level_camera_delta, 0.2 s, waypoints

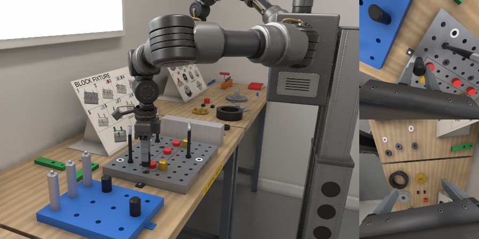R 92 203 1580, 0 100 0, -97 0 24, 110. L -93 425 921, 0 100 0, 7 0 100, 28. Base. Camera 514, 1 32 95, 100 -3 0

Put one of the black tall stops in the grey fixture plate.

R500500500 L500512500500500500488 B500500500
